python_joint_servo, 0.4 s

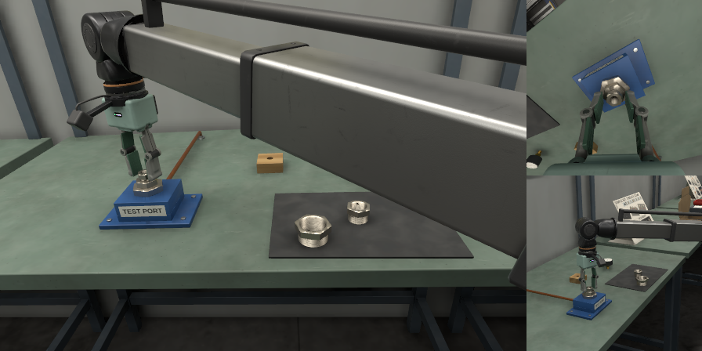R joints 41 98 217 217 0 -97 -106, 715 -586 95, 0 0 -100, 90 -43 0, 37. Torso joints 565. Base. Camera 443 -16 354, 8 -89 -44, -100 -6 -6
arm.servo_j([0.722, 1.703, 0.217, 0.217, 0.000, -1.702, -1.848])
arm.gripper.move(0.037)
torso.move(0.565)
base.move(0.000, 0.000, 0.000)

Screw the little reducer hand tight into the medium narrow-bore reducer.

arm.servo_j([0.723, 1.703, 0.217, 0.217, 0.001, -1.703, -2.616])
arm.gripper.move(0.000)
